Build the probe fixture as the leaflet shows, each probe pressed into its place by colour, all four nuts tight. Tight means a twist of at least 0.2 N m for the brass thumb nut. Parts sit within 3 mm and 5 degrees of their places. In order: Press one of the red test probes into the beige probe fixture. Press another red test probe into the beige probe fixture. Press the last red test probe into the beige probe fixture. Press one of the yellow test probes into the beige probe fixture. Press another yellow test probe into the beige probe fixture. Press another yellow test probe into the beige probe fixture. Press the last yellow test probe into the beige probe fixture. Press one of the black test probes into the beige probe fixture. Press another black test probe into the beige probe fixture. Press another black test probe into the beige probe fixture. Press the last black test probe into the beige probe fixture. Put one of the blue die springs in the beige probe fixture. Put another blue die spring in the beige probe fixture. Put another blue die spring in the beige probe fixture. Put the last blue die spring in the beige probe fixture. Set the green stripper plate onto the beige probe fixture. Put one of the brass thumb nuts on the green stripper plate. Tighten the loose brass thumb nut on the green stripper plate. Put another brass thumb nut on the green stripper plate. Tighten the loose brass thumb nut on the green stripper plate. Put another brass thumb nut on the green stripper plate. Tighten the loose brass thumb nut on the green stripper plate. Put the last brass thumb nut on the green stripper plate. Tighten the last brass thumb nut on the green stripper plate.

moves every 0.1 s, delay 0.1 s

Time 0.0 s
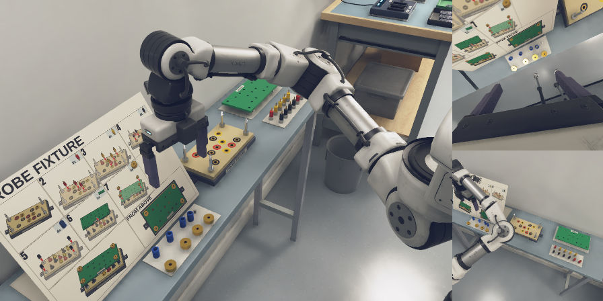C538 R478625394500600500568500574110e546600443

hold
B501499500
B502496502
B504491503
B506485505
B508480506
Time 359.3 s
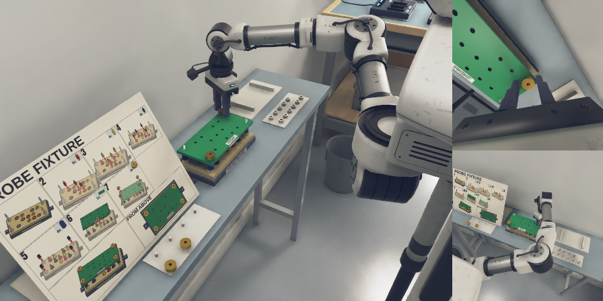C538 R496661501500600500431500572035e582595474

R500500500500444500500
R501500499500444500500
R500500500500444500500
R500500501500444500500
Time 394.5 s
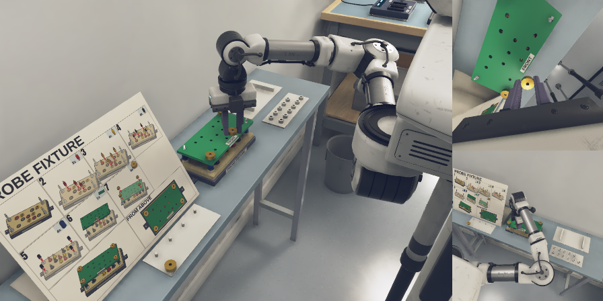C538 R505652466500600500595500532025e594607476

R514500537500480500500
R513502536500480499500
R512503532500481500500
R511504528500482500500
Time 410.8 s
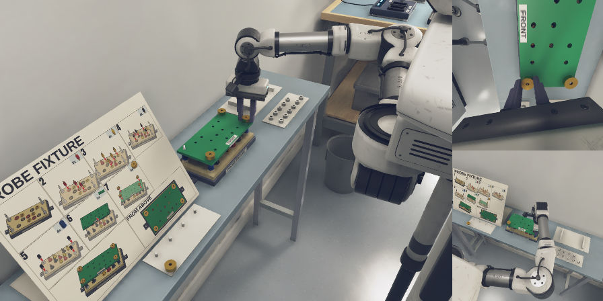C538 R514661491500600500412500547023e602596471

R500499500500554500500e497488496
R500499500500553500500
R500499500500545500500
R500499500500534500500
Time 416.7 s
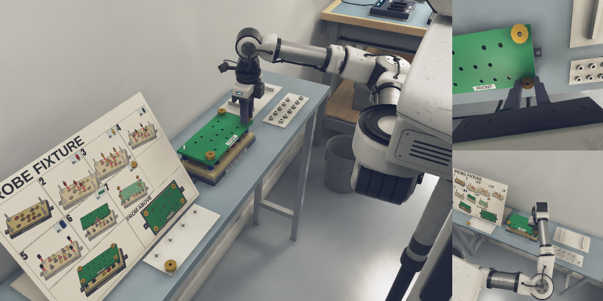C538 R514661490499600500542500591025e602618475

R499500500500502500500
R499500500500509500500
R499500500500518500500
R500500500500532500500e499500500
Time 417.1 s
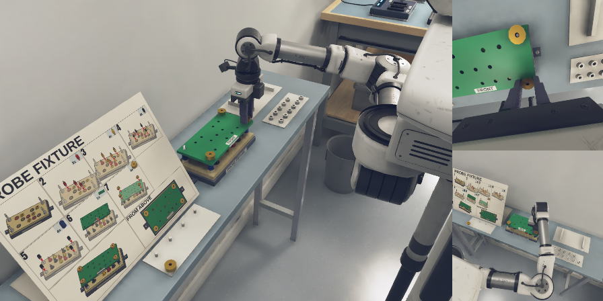C538 R514661491500600500553500585024e602617475

R500500500500544500500
R500500500500551500500
R500500500500553500500
R501500500500555500500
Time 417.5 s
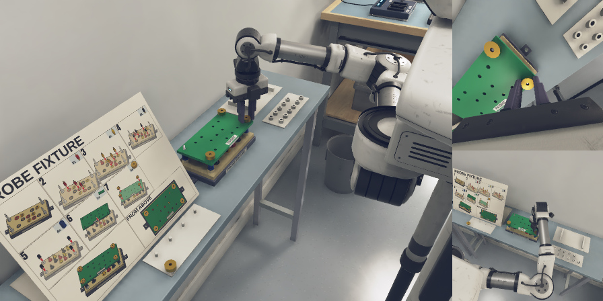C538 R514661491500600500594500534023e602616475

R501500500500555500500
R501500500500555500500
R501500500500555500500e500496500
R501500500500555500500
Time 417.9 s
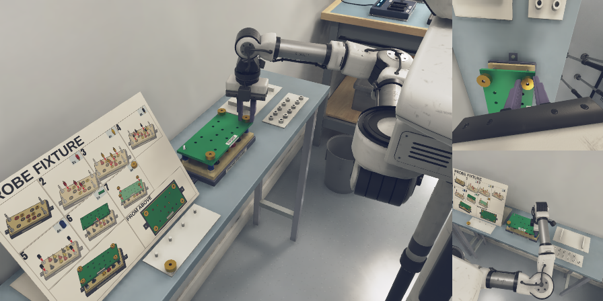C538 R514661491500600500591500458023e602613474

R501500500500555500500
R501500500500555500500
R501500500500555500500
R501500500500555500500
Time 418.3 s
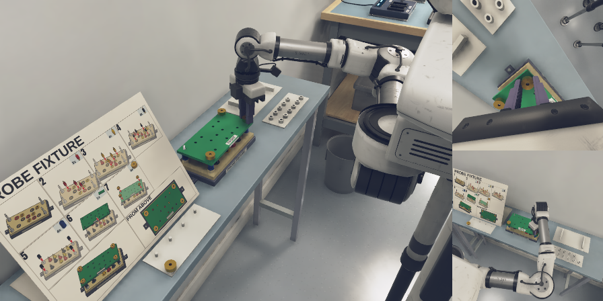C538 R514661491500600500536500407023e602611474

R501499500500555500500
R501500500500555500500
R501500500500555500500
R501500500500555500500
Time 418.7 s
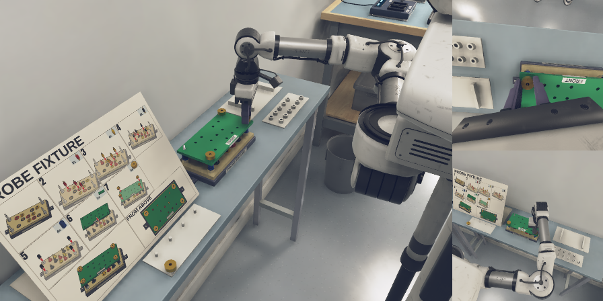C538 R514661491500600500460500408023e602607473

R501499500500556500500
R501499500500556500500
R501499500500555500500
R501499500500555500500
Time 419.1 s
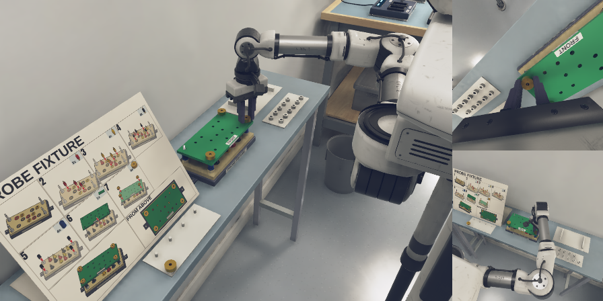C538 R514661491500600500407500463023e602602472

R501499501500555500500e500491497
R500499501500555500500
R500499501500555500500
R500499501500555500500
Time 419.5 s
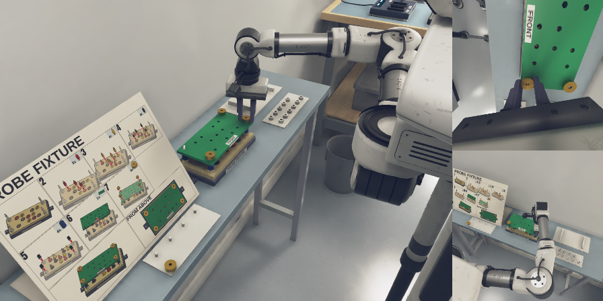C538 R514661491500600500408500538023e602598471

R500499501500555500500
R500499500500554500500
R500499500500550500500
R500499500500539500500e498491497
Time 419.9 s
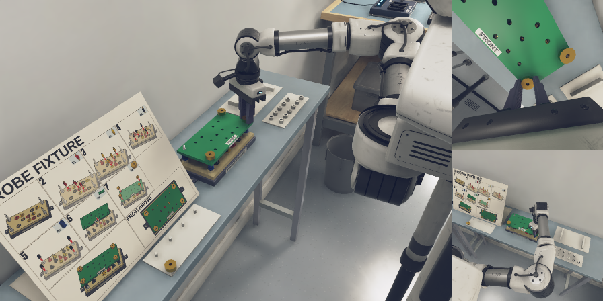C538 R514661491500600500458500591023e601592469

R500499501500527500500
R500499501500514500500
R500499501500506500500
hold
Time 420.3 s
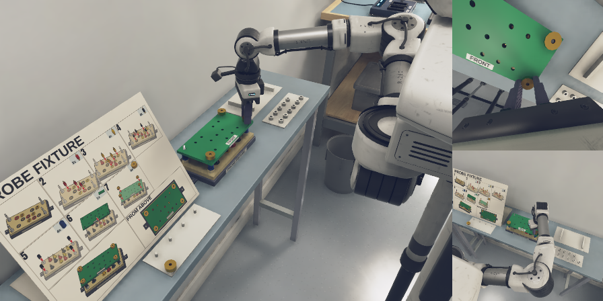C538 R514661491500600500483500598023e601590469

hold
R500499500500499500514
R500499501500499500512
hold
hold
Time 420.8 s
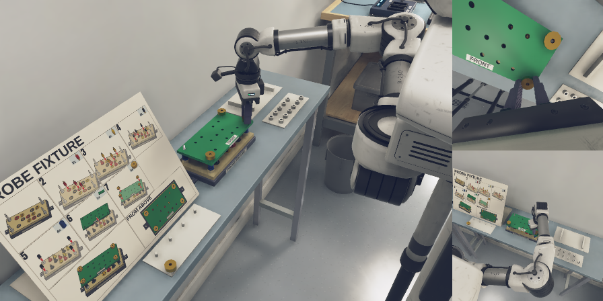C538 R514661491500600500483500598023e601590469

hold
hold
R500500499500499500500
R500501500500492500500
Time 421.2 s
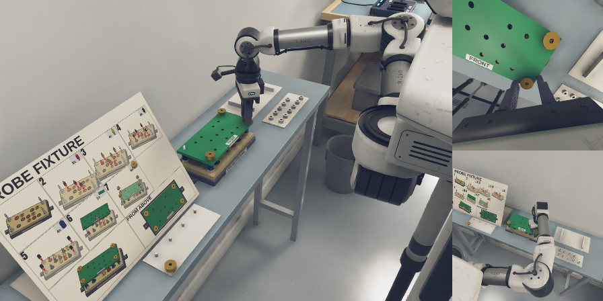C538 R514661491500600500482500598035e601590469

R500501500500484500500
R500500500500475500500
R500499500500468500500
R500500500500458500500
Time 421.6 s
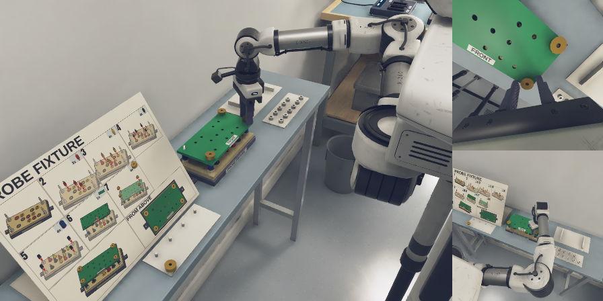C538 R514661491500600500458500591035e601593469

R500501500500450500500
R500501500500446500500
R500500500500445500500
R500500500500445500500
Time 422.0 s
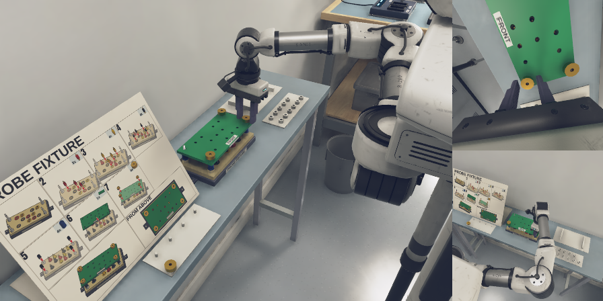C538 R514661491500600499409500542035e602598471

R500499500500445500500e502515504
R501500500501445500500
R500500500500445500500
R500501500500445500500
